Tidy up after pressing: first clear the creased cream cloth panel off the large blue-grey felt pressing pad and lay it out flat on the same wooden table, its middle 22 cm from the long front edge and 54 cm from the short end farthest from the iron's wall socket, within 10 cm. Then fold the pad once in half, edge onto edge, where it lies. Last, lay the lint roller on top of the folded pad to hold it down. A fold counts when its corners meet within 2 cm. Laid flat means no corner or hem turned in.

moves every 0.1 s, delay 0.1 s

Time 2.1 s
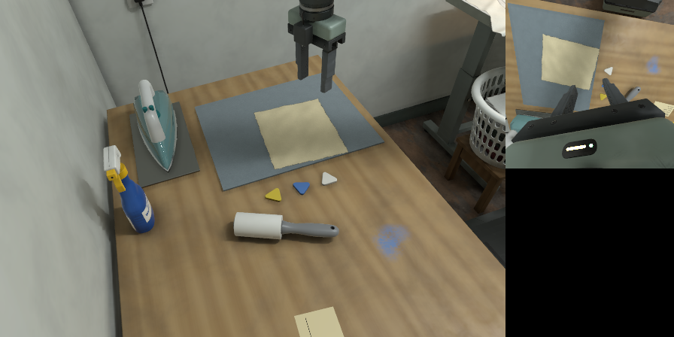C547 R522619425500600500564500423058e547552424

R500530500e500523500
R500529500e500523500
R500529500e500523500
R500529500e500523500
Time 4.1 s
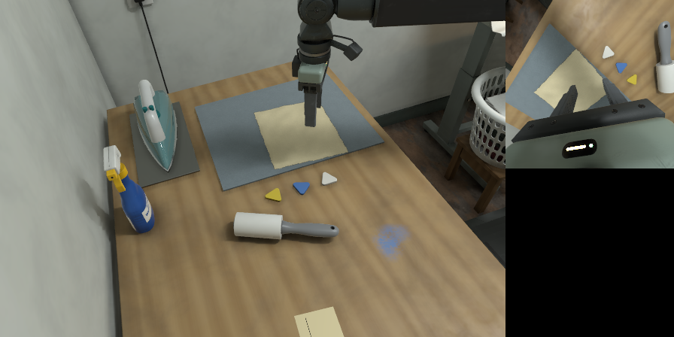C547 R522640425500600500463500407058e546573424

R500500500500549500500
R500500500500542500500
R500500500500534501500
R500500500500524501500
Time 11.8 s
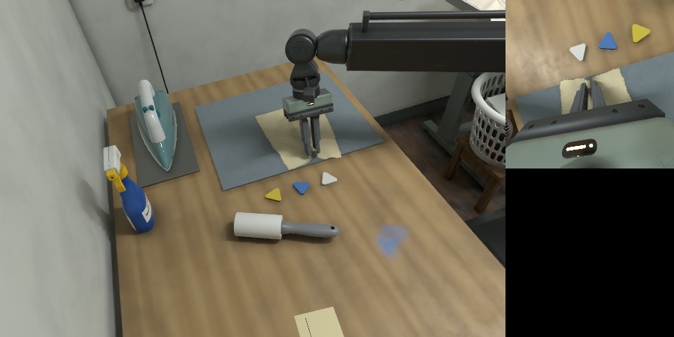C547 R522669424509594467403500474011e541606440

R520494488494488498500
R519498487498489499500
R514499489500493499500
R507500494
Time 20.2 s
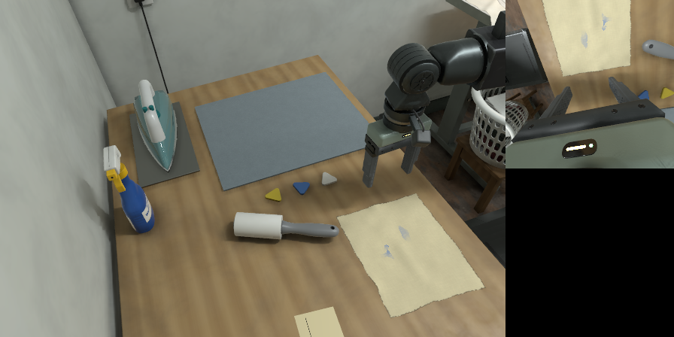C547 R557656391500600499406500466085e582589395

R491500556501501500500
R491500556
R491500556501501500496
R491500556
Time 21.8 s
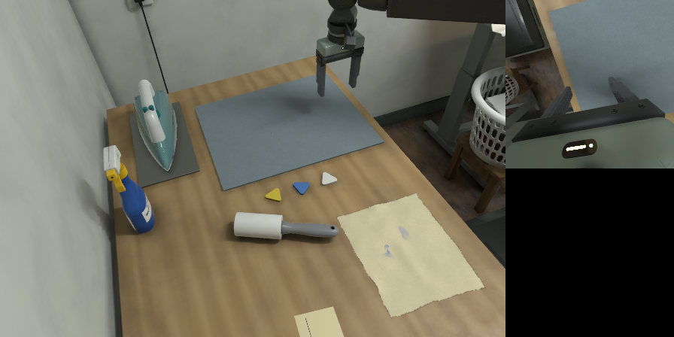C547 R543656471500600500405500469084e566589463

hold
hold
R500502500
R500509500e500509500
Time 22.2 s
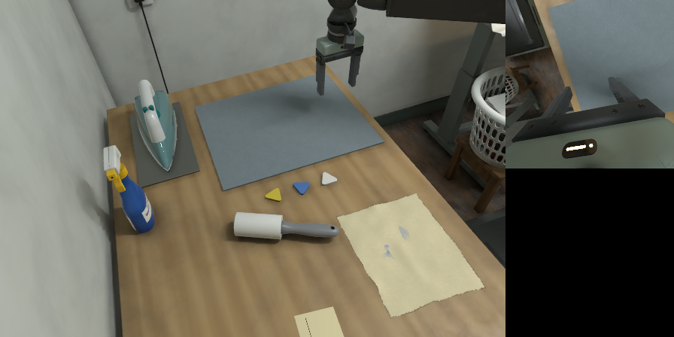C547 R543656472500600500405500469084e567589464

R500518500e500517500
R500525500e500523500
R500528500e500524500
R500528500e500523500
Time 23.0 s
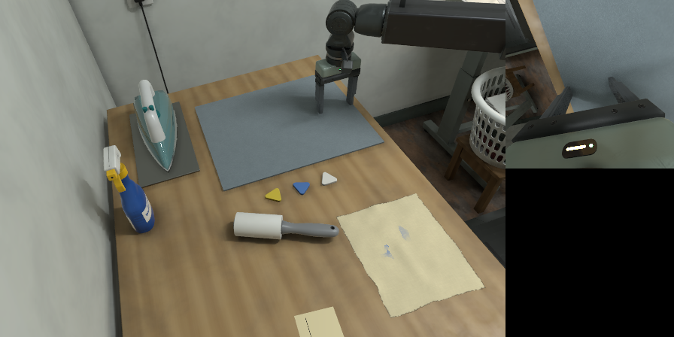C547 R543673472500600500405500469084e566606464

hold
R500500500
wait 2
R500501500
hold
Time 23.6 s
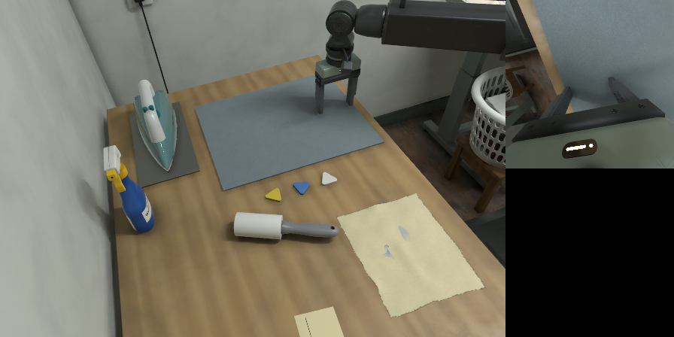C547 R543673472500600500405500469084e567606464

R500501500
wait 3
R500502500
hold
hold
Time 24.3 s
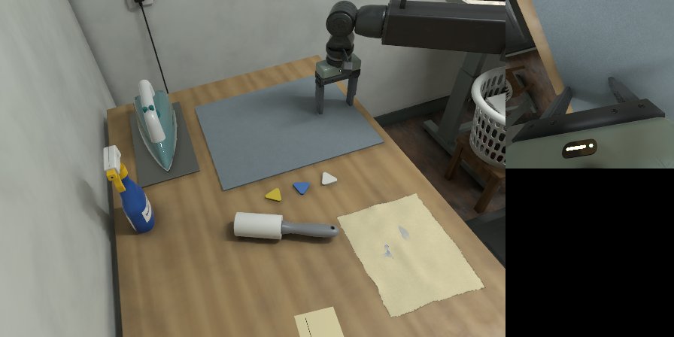C547 R543673472499600500405499469083e566606464

hold
R500501500500500500490
R500501500500500500490
R500501500500500499490
R500501500499500499490
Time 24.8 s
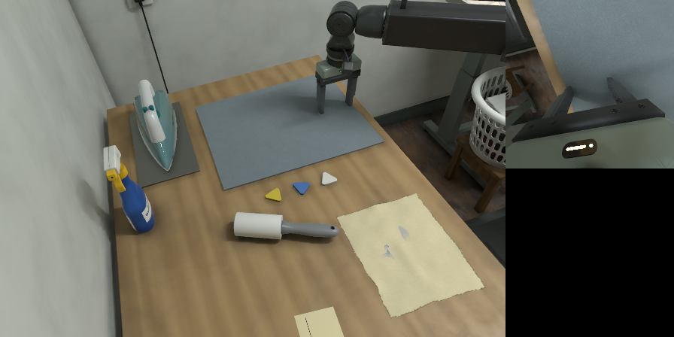C547 R543673472500600501405500469075e566606464

R499501500499500500490
R500501500500500500490
R499501500500500500490
R499501500500500499490
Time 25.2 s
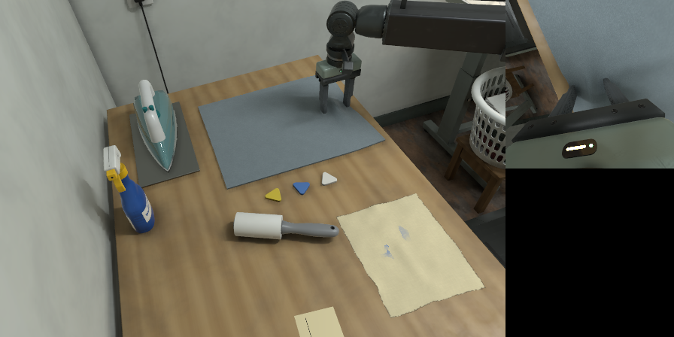C547 R543673472499600500405499469059e567606464

R499501500500500499490
R499501500500500500490
R500501500500500500490
R500501501500500499490
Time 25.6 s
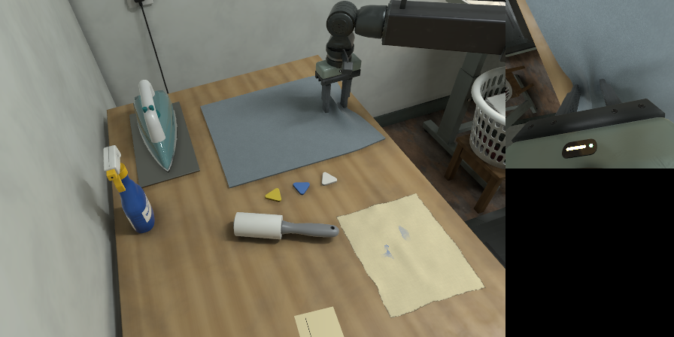C547 R543673471499600500405499469044e566606464

R500501501500500499490
R499501501500500500490
R500501501500500500490
R500501501500500499490
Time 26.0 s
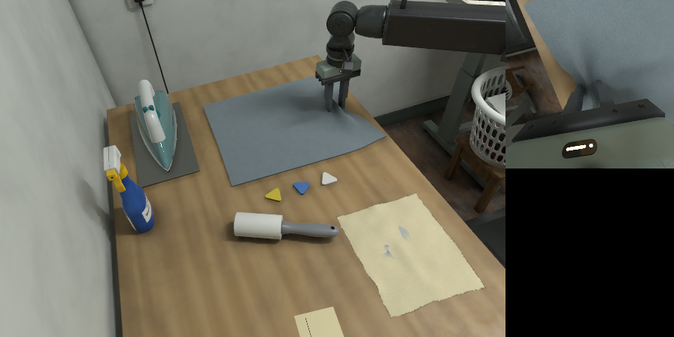C547 R543673471499600500405499469029e567606464

R500501501500500499490
R499501500500500500490
R499501500500500500490
R499501500500500499491
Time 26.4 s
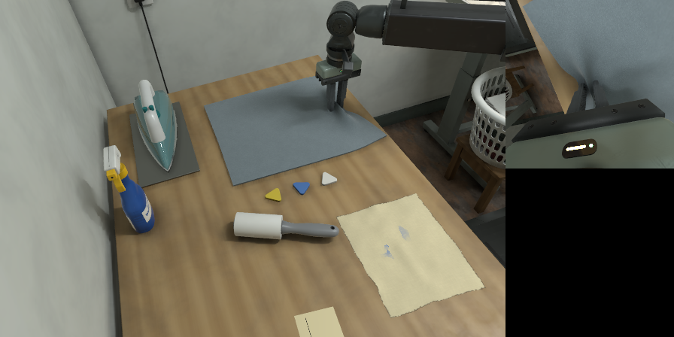C547 R543673471499600500405499469017e567606464

R499501500500500499491
R499501500500500500494
R499501501500500500494
R499501501500500500495
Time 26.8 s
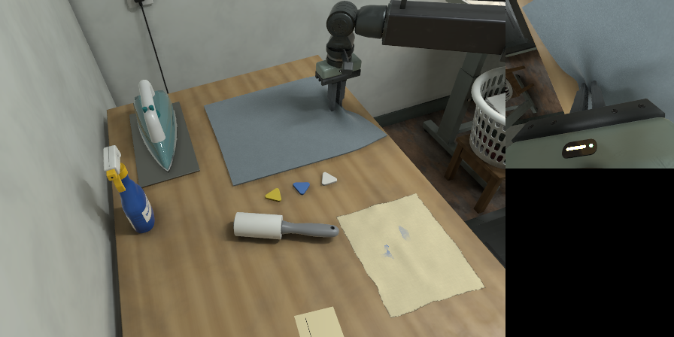C547 R543673471500600500405500469010e567606464

R499501501500500499495
R499501501500500499495
hold
R499501501500500500500
hold
R499501501500500501500
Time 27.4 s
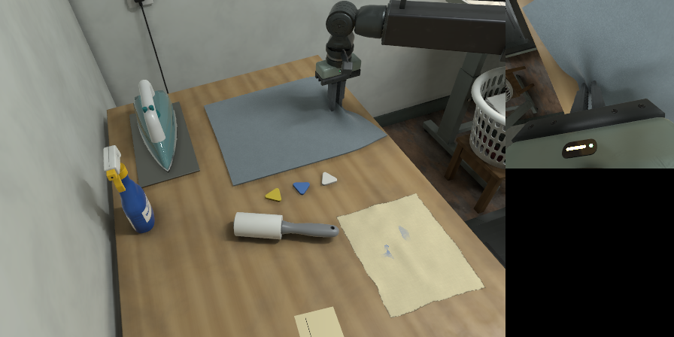C547 R543673471500600500405500469009e566606464

R499501501499500505500
R499500501497500509500
R499498500496500514500
R498495500495500517500
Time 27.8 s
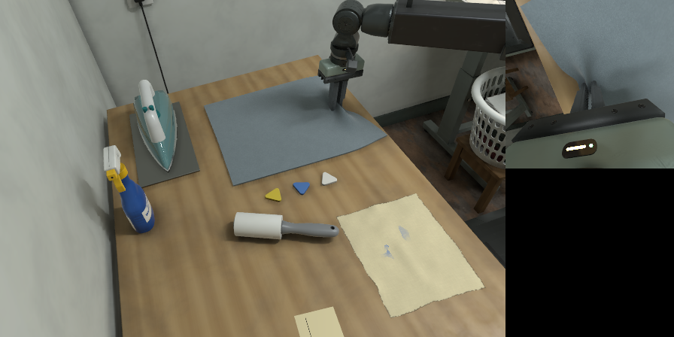C547 R543673471492600497405492470009e570606465

R498492500494500520500
R497488500494500520500
R495483499494500520500
R493480498494500519500
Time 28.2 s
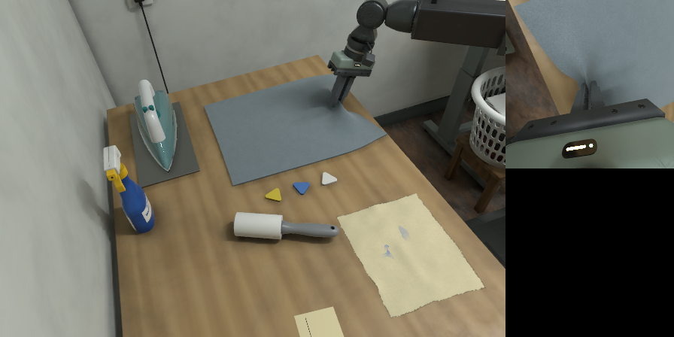C547 R542670471467594490411466471009e585607468

R491478497494500519500
R487476496495500519500
R482473494495500519500
R475471492494500519500
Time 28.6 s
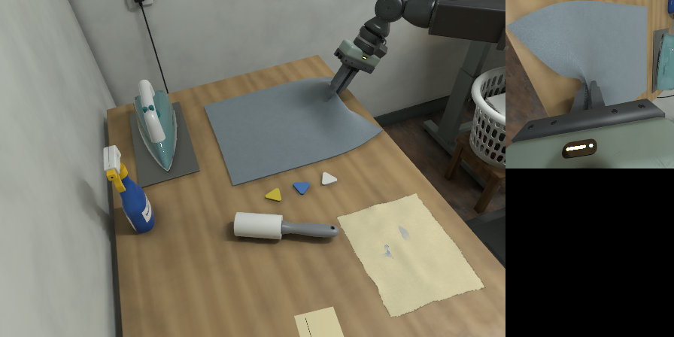C547 R537660469442580482424439476009e598606471

R466468490494500519500
R457469487495500518500
R452474485496500514500
R448480484497500510500
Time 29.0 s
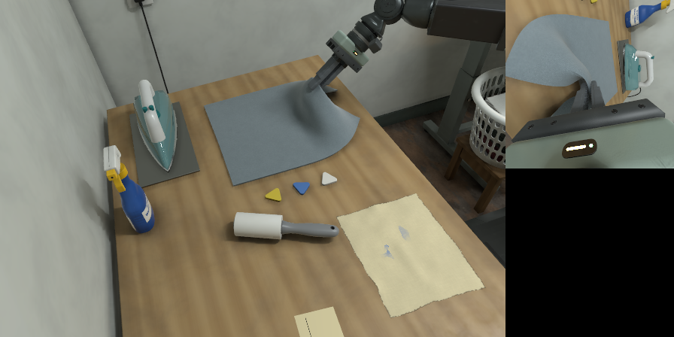C547 R521649464427564476439423481009e592606470

R447488484498500506500
R448496484500500502500
R450506484501500497500
R454515485503500492500
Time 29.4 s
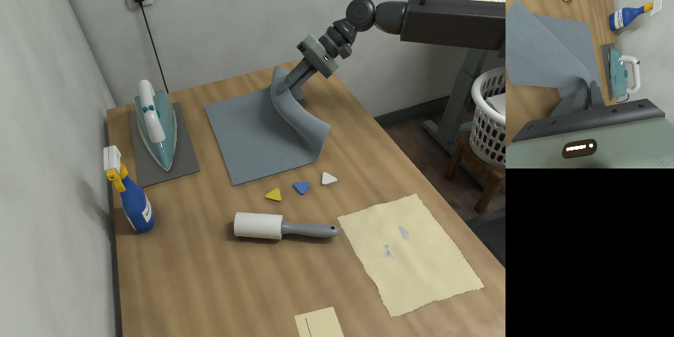C547 R502647458425561476442421481009e578606467

R464523489504500487500
R475527493505500484500
R486528496505500483500
R493523498505501485500
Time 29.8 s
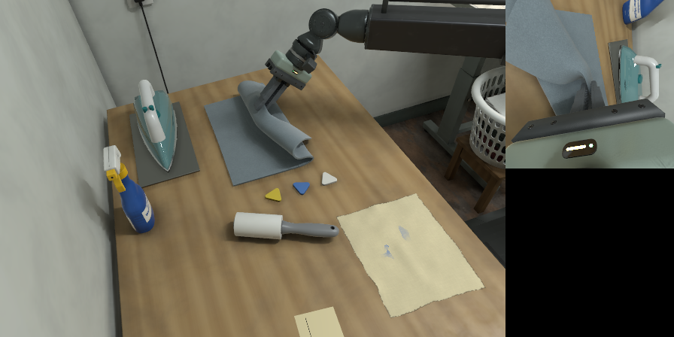C547 R487658453439577480427436476009e552606460

R498517499504501489500
R500511500502500492500
hold
R500502500
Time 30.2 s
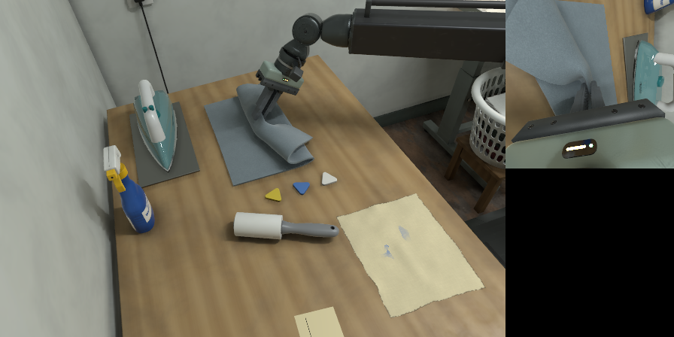C547 R487663453448584483420445475009e546606458

R500500500501500499500
hold
hold
R500501500500500500535
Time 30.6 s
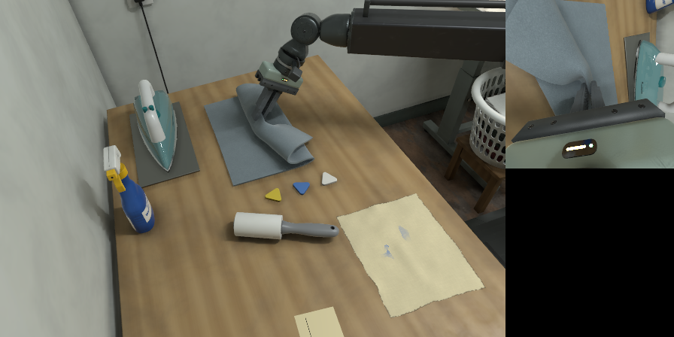C547 R487662453448584484420446474009e545606458

hold
hold
R500500500500500499500
hold
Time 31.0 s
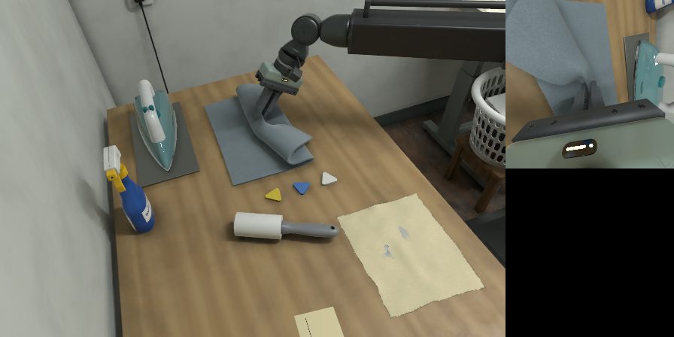C547 R487663453448584484420445474017e546606458

hold
hold
hold
R501499500
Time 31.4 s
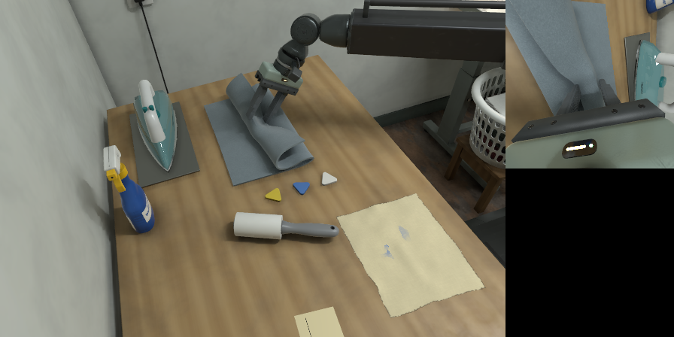C547 R487663453448584483420446474044e545606458

R503496501499500502500
R506492502499500505500
R517487505497500510500
R527482508496500513500
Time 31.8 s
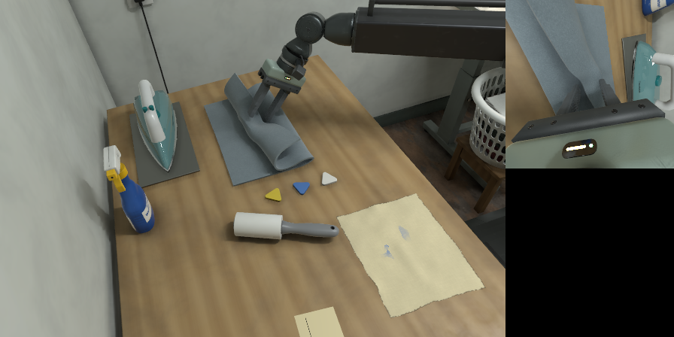C547 R488661453445581482422442475044e548606459

R536478511496500514500
R538476511496500513500
R536479510497500511500
R531484509497500509500
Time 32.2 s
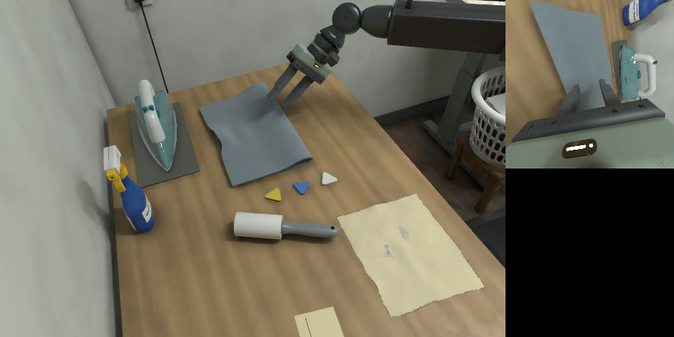C547 R505651459429567478436426479044e575606465

R518492505
hold
R500499500500500500500
hold
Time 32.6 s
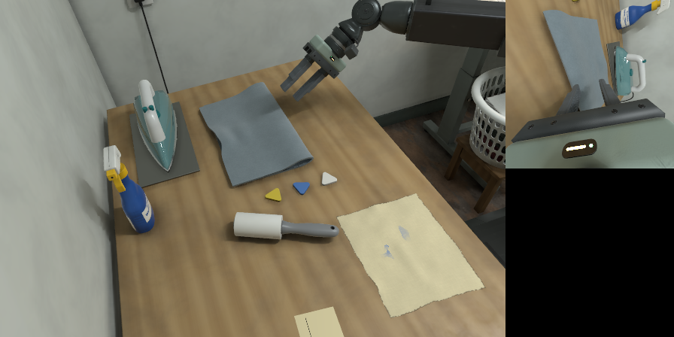C547 R509649460426563476440423481044e582606467

R500499500
R500495500e499495500
R500488500e499487500
R500479500e500481500
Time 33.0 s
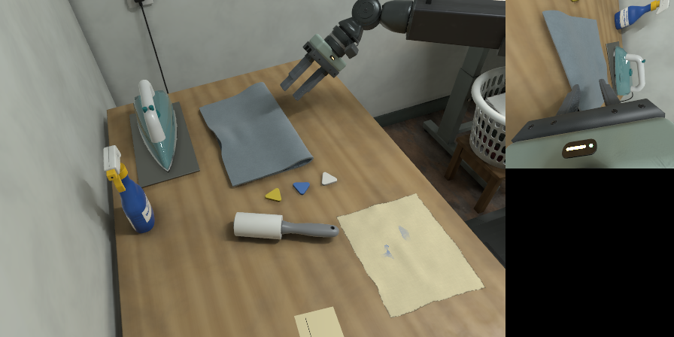C547 R509647460426563477440423481044e582604467

R500473500e501477500
R500470500e502476501
R500472500e502477500
R500477500e499477500
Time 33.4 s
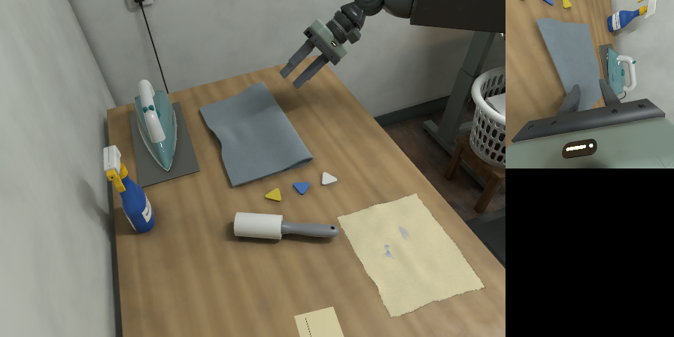C547 R509636460425562476441422481044e582594467

R500485500e497482500
hold
hold
hold
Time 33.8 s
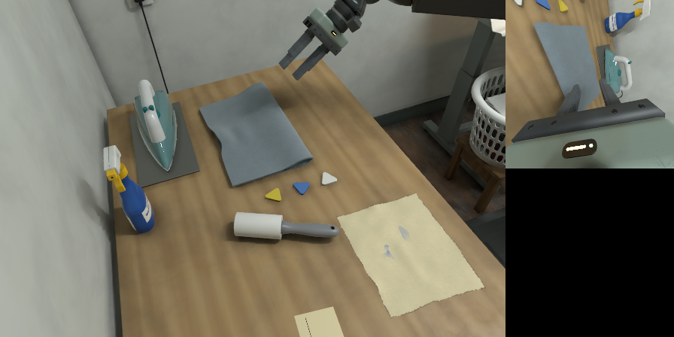C547 R509632460426564477439423481044e582589467

hold
hold
R499502501503498500504
R497505503506495499511
R495508505510491498500
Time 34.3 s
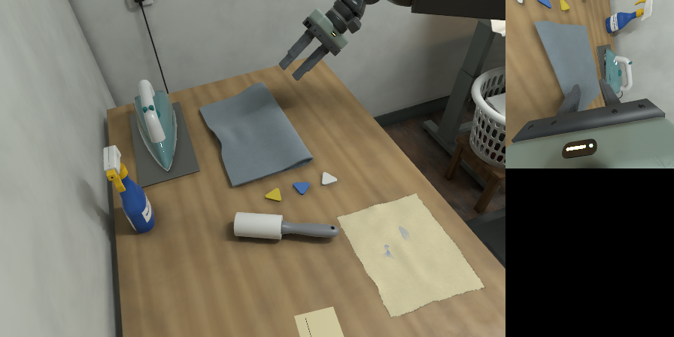C547 R509633461427564477440424477044e581590467

R493510507513489498517
R493511508514488498500
R493511508514488497507
R493511508514487497500
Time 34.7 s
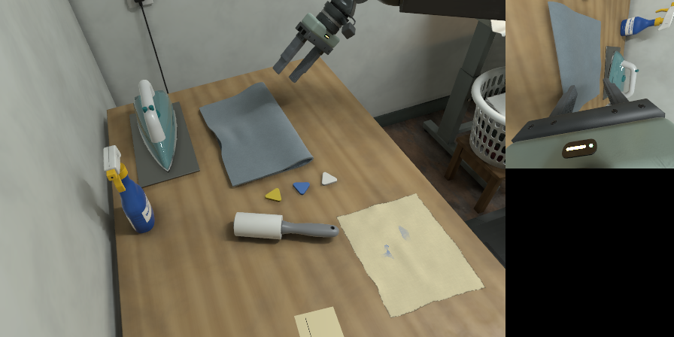C547 R506638464433571478444433452068e574590469

R493510507514487497507
R493510507513487497500
R493509507513487497507
R493509508513486497500
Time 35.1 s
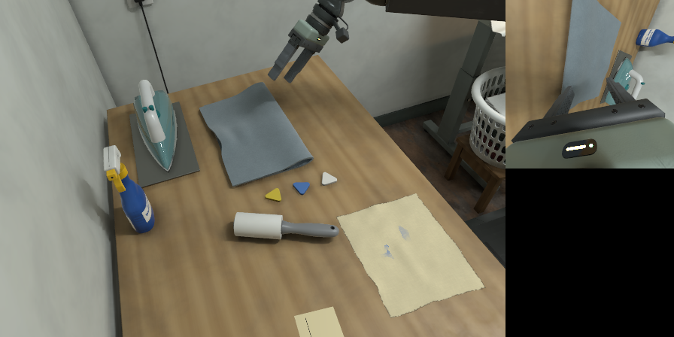C547 R503642467440577480453446430082e567590471

R494509508512486497507
R493509508511486496500
R493509508512486496507
R493508508512486497500
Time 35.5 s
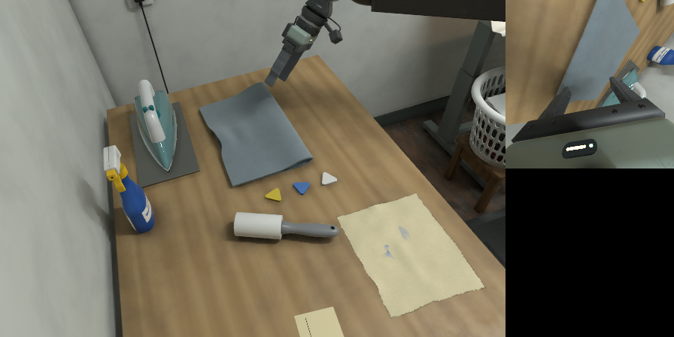C547 R500645469446582482466459415096e561590473

R493508508511485497504
R493508508510485496500
R493508507510485496500
R493507507510485496500
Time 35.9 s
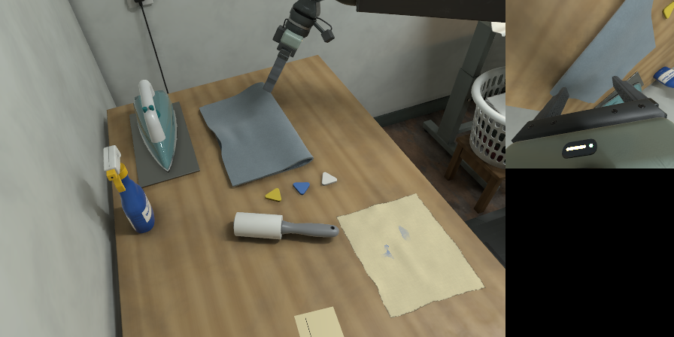C547 R497649473454588485486476404100e551590475

R493507508510485496500
R493506508509484496500
R493506507508484496500
R493505507508485496500
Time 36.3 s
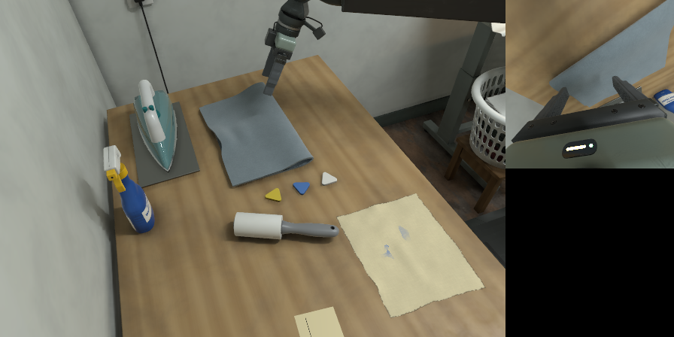C547 R494651476462592487508490401100e542590476

R494505507508486496500
R495504506506487497500
R496503505505490497500
R497502503503493498500
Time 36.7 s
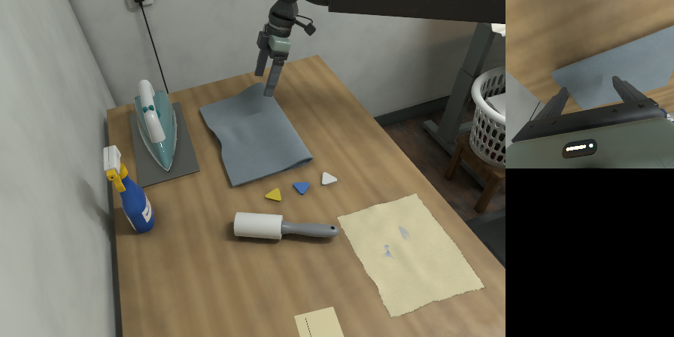C547 R491653478468594489525497403100e537590477

R498501501502495499500
hold
hold
hold
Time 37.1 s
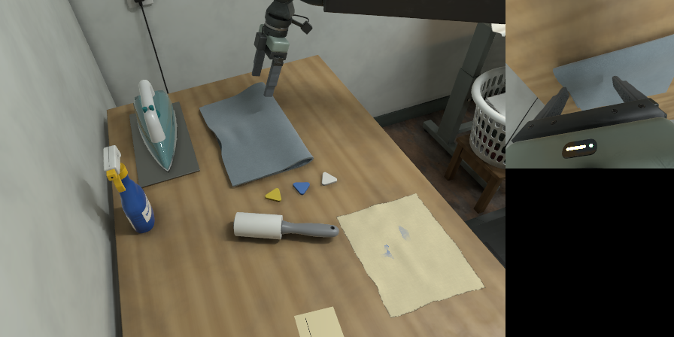C547 R491653479470595490531500405100e534590478

R500502501
R500509501e499509500
R500518500e499517500
R500525500e497523499
R500528500e496524499
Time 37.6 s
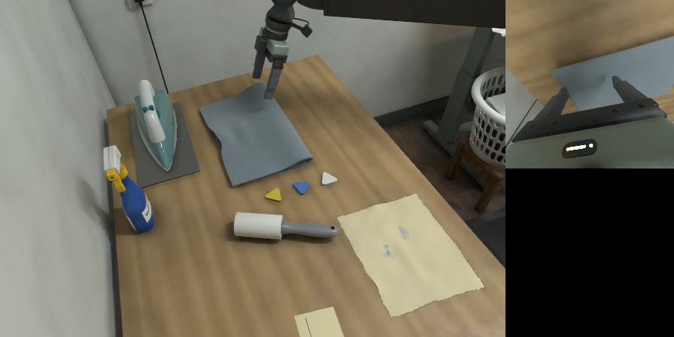C547 R491658479470595490530500405100e534596478

R500527500500500500500e497523499
R500524500e500523500
R500517500e501517500
R500507500
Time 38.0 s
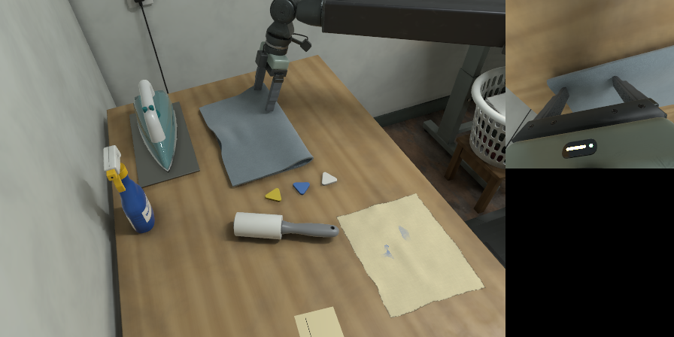C547 R491668479471595490530500405100e534605478

hold
hold
hold
hold
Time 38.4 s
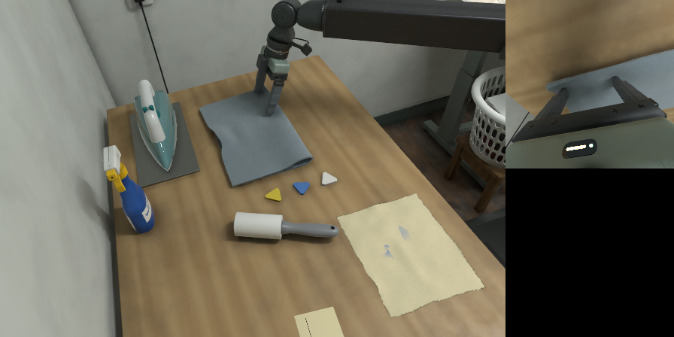C547 R491669479470595490530500405100e534605477

hold
R500501500
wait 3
R505500501
R510500503
R512500504
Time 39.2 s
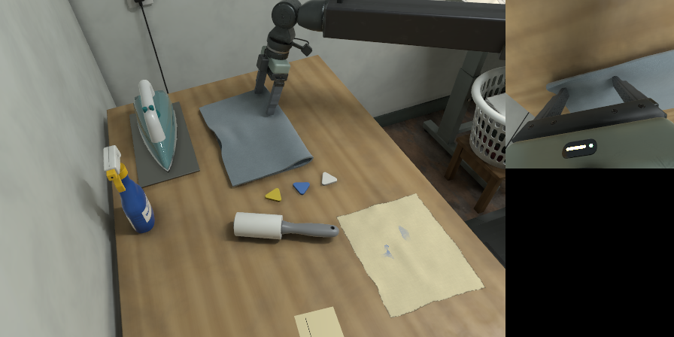C547 R491669479470595491530500405100e535606477

R510500503
R506500502
hold
hold
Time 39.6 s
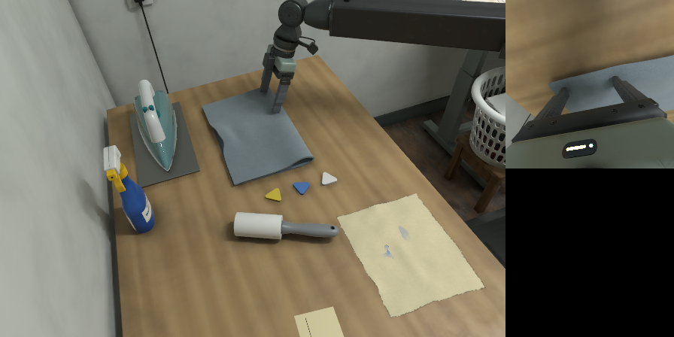C547 R495669481470595490530500405100e539606479

hold
R500497500
R500491500e500491500
R501482500e501483500
R501475500e502478500
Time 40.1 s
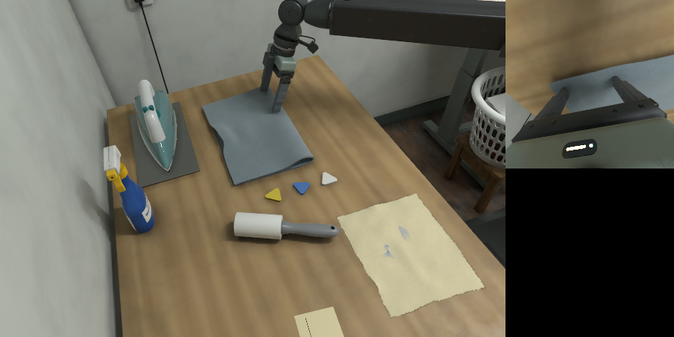C547 R495668481470595490530500405100e539604479

R500472500e502476500
R500473500e501477500
R500479500e498478499
R500487500e498486499
